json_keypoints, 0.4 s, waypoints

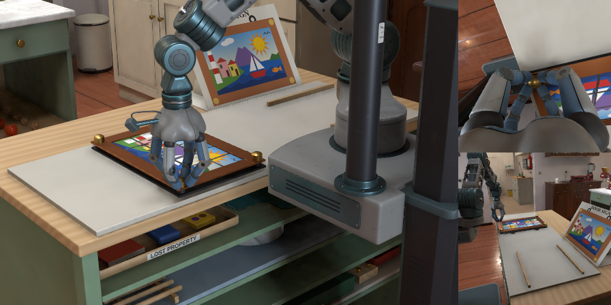R 329 268 848, 0 0 -100, 51 -86 0, 19, tips 0 -19 157, 20 0 156, 0 19 157, -19 0 156. Base. Camera -838 1086 1493, 72 -58 -38, -64 -77 -2
{"arm": {"points": [329.1, 268.7, 968.4, 319.0, 285.3, 848.4, 339.1, 251.4, 848.5], "thumb": [0.0, -19.2, 156.6], "index": [19.7, 0.0, 156.4], "middle": [0.0, 19.2, 156.8], "ring": [-18.9, 0.0, 156.5]}, "base": [0.0, 0.0, 0.000]}

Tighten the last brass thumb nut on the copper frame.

{"arm": {"points": [329.0, 268.1, 970.3, 330.2, 279.2, 850.4, 327.7, 257.7, 850.3], "thumb": [0.0, -10.8, 152.8], "index": [7.3, 0.0, 150.5], "middle": [0.0, 5.4, 149.8], "ring": [-6.1, 0.0, 150.3]}, "base": [0.1, 0.0, 0.000]}
